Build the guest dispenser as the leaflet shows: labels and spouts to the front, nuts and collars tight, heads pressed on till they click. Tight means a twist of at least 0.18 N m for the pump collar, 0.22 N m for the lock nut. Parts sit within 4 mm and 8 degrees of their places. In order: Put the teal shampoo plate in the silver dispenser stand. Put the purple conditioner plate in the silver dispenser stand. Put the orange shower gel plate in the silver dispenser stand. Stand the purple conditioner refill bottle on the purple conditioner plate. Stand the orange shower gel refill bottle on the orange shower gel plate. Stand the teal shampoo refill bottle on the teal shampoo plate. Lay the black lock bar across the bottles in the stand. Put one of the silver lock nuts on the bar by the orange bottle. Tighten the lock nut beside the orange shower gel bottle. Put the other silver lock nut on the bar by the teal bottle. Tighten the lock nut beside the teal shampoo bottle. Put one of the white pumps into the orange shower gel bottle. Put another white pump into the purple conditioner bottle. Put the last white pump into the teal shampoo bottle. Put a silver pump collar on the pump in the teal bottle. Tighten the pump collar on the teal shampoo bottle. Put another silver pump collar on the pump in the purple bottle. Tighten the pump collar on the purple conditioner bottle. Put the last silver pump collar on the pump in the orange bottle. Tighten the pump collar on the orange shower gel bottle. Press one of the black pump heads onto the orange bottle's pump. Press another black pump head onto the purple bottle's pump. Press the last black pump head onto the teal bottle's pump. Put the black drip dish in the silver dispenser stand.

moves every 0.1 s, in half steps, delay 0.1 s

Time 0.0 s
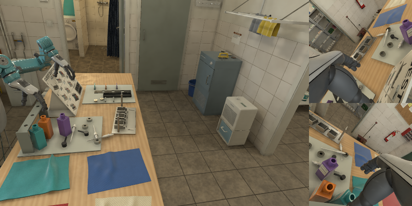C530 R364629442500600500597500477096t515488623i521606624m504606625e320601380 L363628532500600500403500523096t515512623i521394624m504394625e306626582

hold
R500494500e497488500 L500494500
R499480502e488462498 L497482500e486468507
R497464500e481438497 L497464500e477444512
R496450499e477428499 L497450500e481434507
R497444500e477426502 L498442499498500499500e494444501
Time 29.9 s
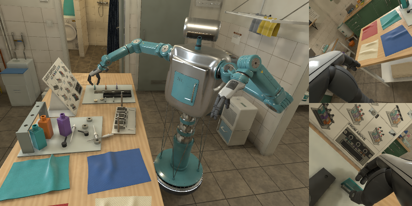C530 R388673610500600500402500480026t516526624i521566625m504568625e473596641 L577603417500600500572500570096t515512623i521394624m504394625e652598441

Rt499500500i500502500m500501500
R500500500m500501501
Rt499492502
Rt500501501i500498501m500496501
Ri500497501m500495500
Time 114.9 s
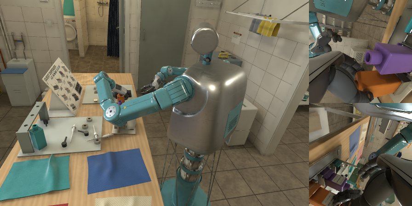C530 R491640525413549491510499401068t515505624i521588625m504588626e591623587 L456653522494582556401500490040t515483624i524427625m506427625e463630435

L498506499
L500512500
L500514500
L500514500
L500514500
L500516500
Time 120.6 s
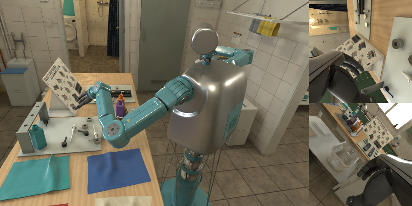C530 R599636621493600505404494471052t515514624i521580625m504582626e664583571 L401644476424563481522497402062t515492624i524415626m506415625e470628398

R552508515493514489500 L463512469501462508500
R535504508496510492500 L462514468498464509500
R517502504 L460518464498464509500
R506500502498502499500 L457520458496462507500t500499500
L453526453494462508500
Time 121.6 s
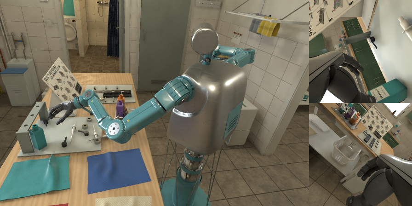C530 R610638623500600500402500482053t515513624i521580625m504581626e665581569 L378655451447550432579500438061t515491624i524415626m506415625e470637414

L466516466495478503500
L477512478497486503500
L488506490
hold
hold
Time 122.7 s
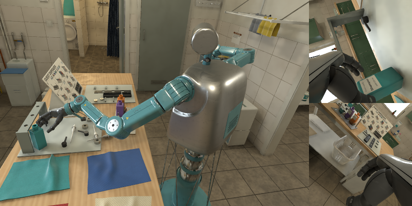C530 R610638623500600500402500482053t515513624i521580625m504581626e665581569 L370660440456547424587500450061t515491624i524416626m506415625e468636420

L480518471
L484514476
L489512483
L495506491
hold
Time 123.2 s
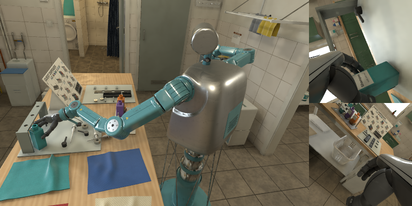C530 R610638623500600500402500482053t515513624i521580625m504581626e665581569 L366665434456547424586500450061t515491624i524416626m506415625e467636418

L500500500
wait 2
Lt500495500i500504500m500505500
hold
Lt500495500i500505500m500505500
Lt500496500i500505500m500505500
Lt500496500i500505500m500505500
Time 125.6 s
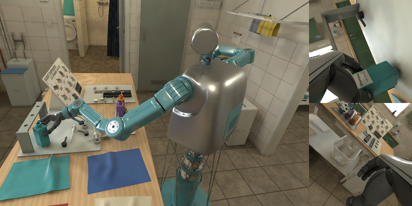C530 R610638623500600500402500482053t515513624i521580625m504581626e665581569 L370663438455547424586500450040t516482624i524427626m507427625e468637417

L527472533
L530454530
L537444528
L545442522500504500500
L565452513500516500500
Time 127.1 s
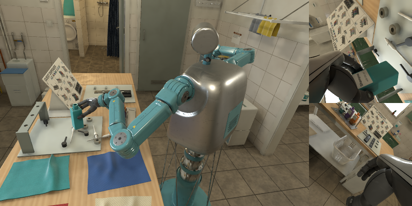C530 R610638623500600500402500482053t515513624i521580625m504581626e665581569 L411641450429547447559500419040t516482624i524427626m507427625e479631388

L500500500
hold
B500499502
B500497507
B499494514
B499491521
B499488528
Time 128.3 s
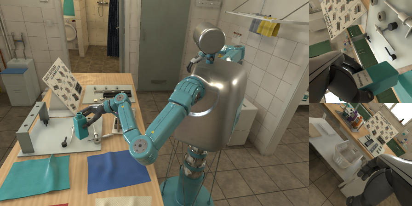C530 R590637634500600500406500465053t515513624i521580625m504581626e654581590 L424641429439547436572500431040t516482624i524427626m507427625e501631380

B498473564
B498471568
B498469571
L500500503500500500500 B498467575
B497467577
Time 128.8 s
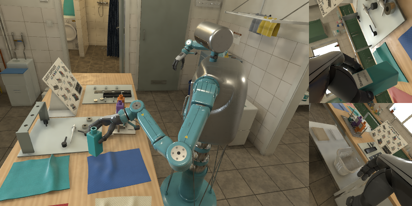C530 R558637643500600500418500443053t515513624i521580625m504581626e631581616 L449641403457547423587500451040t516482624i524427626m507427625e536631375

L500500500 B497466579
B498465581
B498465582
B498465581
B498465580
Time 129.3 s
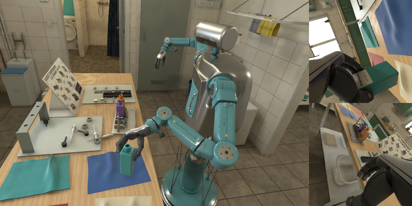C530 R518638643500600500439500420053t515513624i521580625m504581626e595581640 L487641381482547413598500480040t516482624i524427626m507427625e579631381

B498466579
B498467578
B498468575
B498469571
B498471567
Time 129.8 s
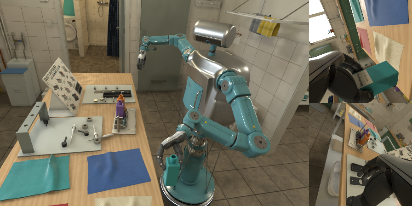C530 R479638631500600500466500406053t515513624i521580625m504581626e554581651 L529641372509547412599500510040t516482624i524427626m507427625e617631399

B498473563
B498475559
B498477553
B498480547
B498483541
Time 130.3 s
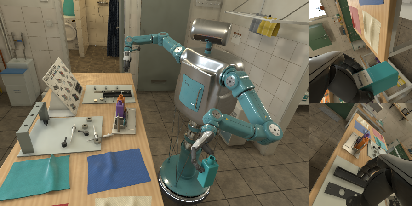C530 R453638614500600500490500401053t515513624i521580625m504581626e521581651 L563641374530547417594500534040t516482624i524427626m507427625e642631421

B498485535
B499488528
B499491521
B499494514
hold
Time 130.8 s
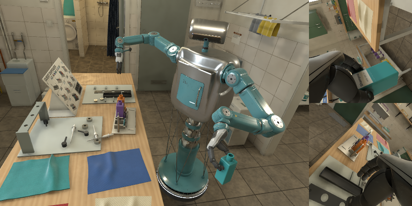C530 R441638602500600500502500400053t515513624i521580625m504581626e504581648 L580641378540547421589500545040t516482624i524427626m507427625e653631435

hold
hold
hold
hold
L489500509500504500500
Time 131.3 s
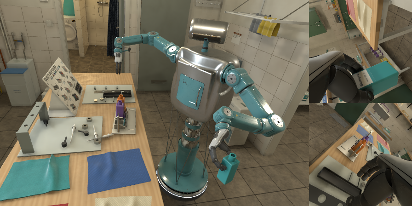C530 R441638601500600500503500400053t515513624i521580625m504581626e502581647 L582641378541547422589500546040t516482624i524427626m507427625e653631436

L479500519500510500500
L460502535500520500500
L446502549500528500500
L434502560500532500500
L426502566500536500500
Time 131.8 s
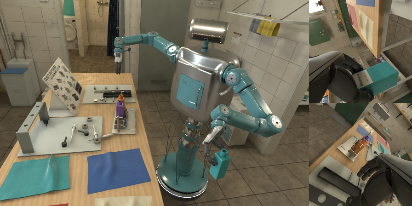C530 R441638601500600500503500400053t515513624i521580625m504581626e502581647 L574642385530547417594500534040t516482624i524427626m507427625e652632436

L422504568500538500500
L422504565500538500500
L423502564502538501500
L423502564502538501500
L425502562500538500500
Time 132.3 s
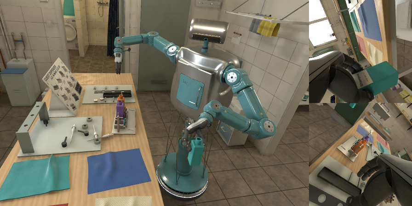C530 R440638601500600500503500400053t515513624i521580625m504581626e502581647 L552642402501547412600500501040t516482624i524427626m507427625e644638436

L423502561500538500500
L424502559500538500500
L426500558500538500500
L426500558502538501500
L424500559502538501500
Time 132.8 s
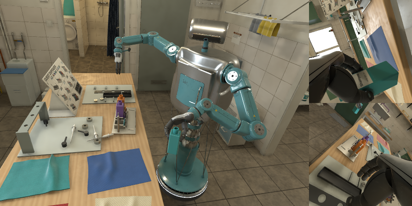C530 R440638601500600500503500400053t515513624i521580625m504581626e502581647 L531643419472546416595499468040t516482624i524427626m507427625e633641435

L422500562500538500500
L424500566500538500500
L431502567502538501500
L441504568502540501500
L451506568500540500500
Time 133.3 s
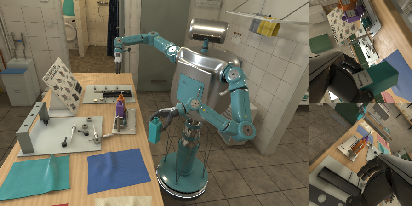C530 R440638601500600500503500400053t515513624i521580625m504581626e502581647 L510643436445547431578500438040t516482624i524427626m507427625e619641434

L457508571501538498500
L460510573501538498500
L464508574500538500500
L465506573502538501500
L464504571502538501500
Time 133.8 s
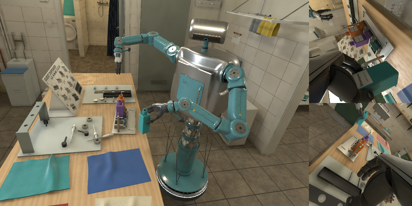C530 R440638601500600500503500400053t515513624i521580625m504581626e502581647 L497645456425547454552499415040t516482624i524427626m507427625e609638432

L464506571500538500500
L464508574500538500500
L462510573500538500500
L459510568500536500500
L454508552501526498500
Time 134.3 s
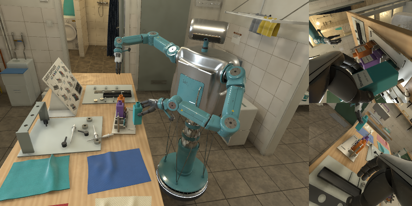C530 R440638601500600500503500400053t515513624i521580625m504581626e502581647 L487647476413547482520500402040t516482624i524427626m507427625e596632431

L446506536501516498500
L439506520
L437508507
L449508502
L464504499
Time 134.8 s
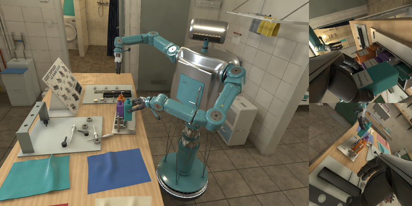C530 R440638601500600500503500400053t515513624i521580625m504581626e502580647 L472650485412547494507500400040t516482624i524427626m507427625e580628437

L483500499
hold
hold
L490502502500502500500
L482504503502504501500
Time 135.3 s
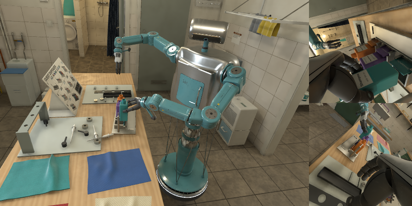C530 R440638601500600500503500400053t515513624i521580625m504581626e502581647 L467650485412547494507500400040t516482624i524427626m507427625e576628440

L476504504502504501500t501480496i500510498m499509498
L475506502
L477506502500502500500
L483508502
L490514499
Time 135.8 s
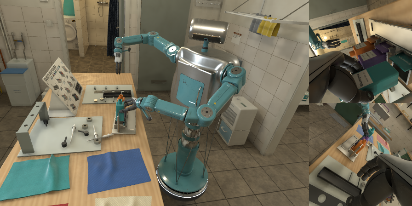C530 R440638601500600500503500400053t515513624i521580625m504581626e502581647 L461651486412547497504501400040t516482624i525427626m507427625e571628445

L497514500
L501516498
L501514498
L500510500
hold
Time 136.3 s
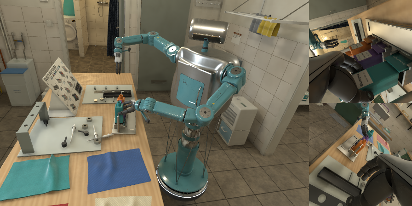C530 R441638601500600500503500400053t515513624i521580625m504581626e502581647 L460655486412547497504501400040t516482624i525427626m507427625e571630447

hold
hold
L498502499
L500504497503500500500
L500506497
L500506500
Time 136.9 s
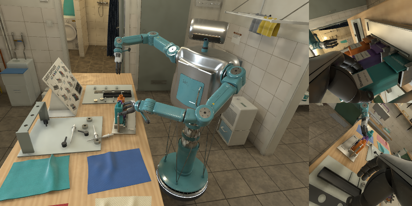C530 R440638601500600500503500400053t515513624i521580625m504581626e502581647 L460656486412547497504501400040t516482624i525427626m507427625e571630447

L500508500
L500510500
L500510500
L502508501
hold
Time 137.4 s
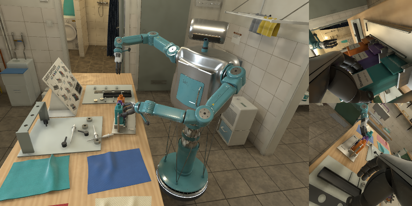C530 R440638601500600500503500400053t515513624i521580625m504581626e502581647 L460658485412547498504502400040t516482624i525427626m507427625e571632448

hold
hold
L498504499
L498510499
L499514502
L499514502
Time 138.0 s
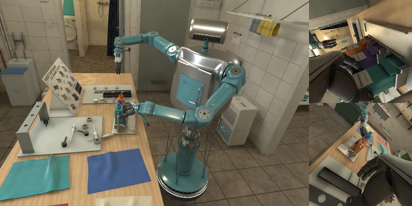C530 R440638601500600500503500400053t515513624i521580625m504581626e502581647 L460660485412547498504502400040t516482624i525427626m507427625e571632449

L500514500
L501514498
L502514501
L500512503
L499508502
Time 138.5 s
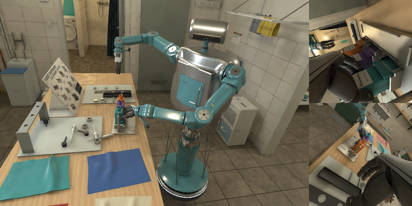C530 R440638601500600500503500400053t515513624i521580625m504581626e502581647 L460664486412547498504502400040t516482624i525427626m507427625e571634451

hold
Lt503480496i498510498
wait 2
Lt502490499i500505499m500504499
Lt500501500i501500500m501500500
Li501499500m500499500
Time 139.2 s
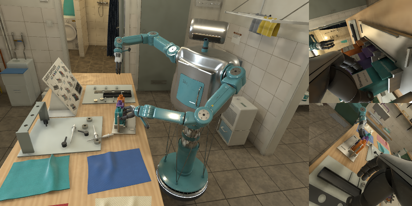C530 R441638601500600500503500400053t515513624i521580625m504581626e502581647 L460664486412547498504502400041t515483625i524427625m506427626e571635451

Lt500501500i500498500m500498500
Lt500501500i500498500m500498500
Lt500502500i500497500m500497500
Lt500505500i500494500m500493500
Lt500503500i500495500m500494500
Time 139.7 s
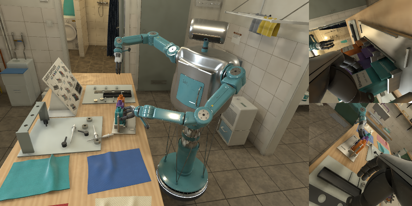C530 R440638601500600500503500400053t515513624i521580625m504581626e502581647 L460665486412547498504502400047t515486625i524424626m507424626e571635451

Lt500501500m500497500
hold
Lt501499500
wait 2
L510494501t500499500m500499499
L520490501
L531482500
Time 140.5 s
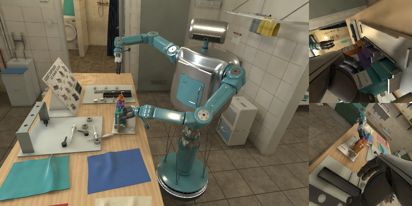C530 R440638601500600500503500400053t515513624i521580625m504581626e502581647 L461664486412547498504502400052t515487625i524420626m507420625e572635450

L538478501
L544476500m500500501
L548474499t500501500e537488458
L552468491e541484454
L555460481t500502500i499498500m500499500e546482455
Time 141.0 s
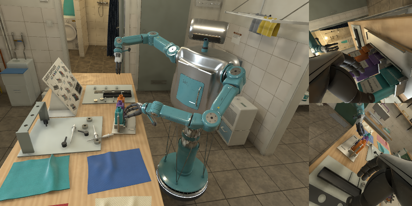C530 R440638601500600500503500400053t515513624i521580625m504581626e502581647 L471659486412547497504502400052t515487625i524420626m507419625e580634441

L562454473500500500500
L568448468t500502500i500498500m500498500
L569448467
L567448467t500502500i500498500m500498500
L561452470
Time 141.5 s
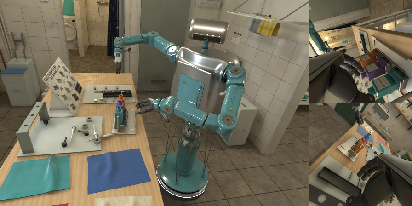C530 R441638601500600500503500400053t515513624i521580625m504581626e502581647 L488646479412547497505502400056t515489625i524418626m507417626e595628429

L553456474
L537468481
L520478488
L509490495
hold
